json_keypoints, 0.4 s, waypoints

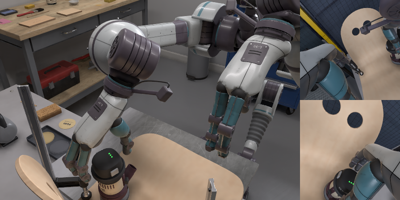R 917 -47 333, -13 -3 -99, 94 -32 -11, 89, tips 22 3 153, 30 113 155, 6 113 155. L 789 178 461, 0 0 -100, -100 0 0, 119, tips 21 14 152, 30 -130 154, 6 -130 154. Camera 1217 296 794, -67 -49 -55, -58 81 -1
{"right": {"points": [932.3, -43.7, 452.2, 865.6, -29.9, 339.4, 968.3, -64.8, 327.2], "thumb": [21.5, 3.3, 153.4], "index": [29.7, 113.1, 154.8], "middle": [5.8, 112.5, 154.9]}, "left": {"points": [789.4, 178.5, 580.7, 719.9, 178.5, 460.7, 858.9, 178.5, 460.7], "thumb": [21.4, 13.5, 151.9], "index": [29.9, -129.6, 153.6], "middle": [5.8, -130.1, 154.5]}}

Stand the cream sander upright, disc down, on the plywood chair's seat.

{"right": {"points": [929.5, -42.5, 442.2, 861.9, -29.3, 329.3, 966.4, -64.9, 317.2], "thumb": [21.5, 2.4, 153.3], "index": [29.7, 113.6, 154.8], "middle": [5.8, 113.4, 154.8]}, "left": {"points": [789.4, 178.5, 580.8, 719.9, 178.4, 460.8, 858.9, 178.4, 460.8]}}
